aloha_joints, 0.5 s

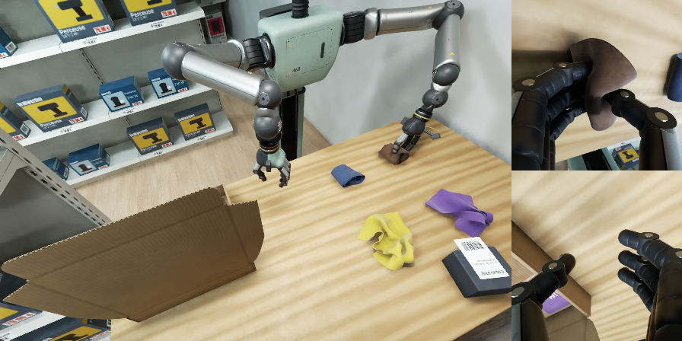R joints 126 52 -128 108 -76 18 81, 502 -330 185, 0 0 -100, 50 87 0, 45, tips 0 -32 145, 23 31 147, 0 31 147, -23 30 147. L joints 102 63 -123 110 -46 12 -123, 495 248 56, 8 -43 -90, 16 -89 43, 12, tips 0 14 143, 23 -14 145, 0 -16 146, -23 -13 146. Torso joints 734. Base. Camera 983 -494 805, -65 15 -74, 35 93 -12
[1.774, 1.099, -2.140, 1.915, -0.796, 0.206, -2.144, 0.09, 0.000, 0.014, 0.143, 0.023, -0.014, 0.145, 0.000, -0.016, 0.146, -0.023, -0.013, 0.146, 2.198, 0.912, -2.228, 1.884, -1.323, 0.309, 1.407, 0.36, 0.000, -0.032, 0.145, 0.023, 0.031, 0.147, 0.000, 0.031, 0.147, -0.023, 0.030, 0.147, 0.734, 0.000, 0.000, 0.000]

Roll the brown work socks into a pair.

[1.727, 1.167, -2.143, 1.882, -0.711, 0.271, -2.214, 0.00, 0.000, 0.007, 0.141, 0.023, -0.011, 0.144, 0.000, -0.011, 0.145, -0.023, -0.010, 0.145, 2.197, 0.911, -2.228, 1.883, -1.323, 0.308, 1.406, 0.36, 0.000, -0.031, 0.145, 0.023, 0.030, 0.147, 0.000, 0.031, 0.147, -0.023, 0.030, 0.147, 0.734, 0.000, 0.000, 0.000]
